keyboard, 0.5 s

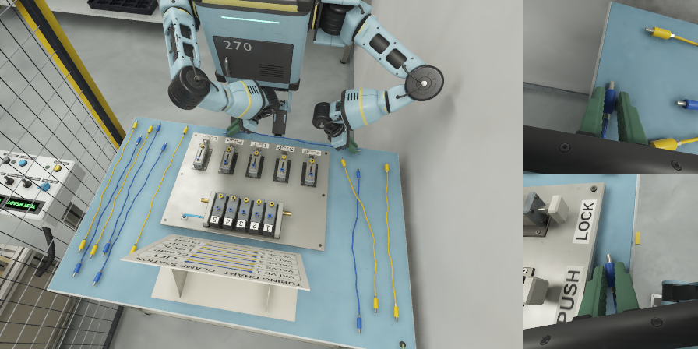R -113 901 740, -71 70 -9, -12 0 99, 11. L 363 899 659, 69 71 -13, -18 -1 -98, 16. Base. Camera 911, 1 86 51, 100 -1 0

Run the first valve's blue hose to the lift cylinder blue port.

R> x11 L> f3 x16
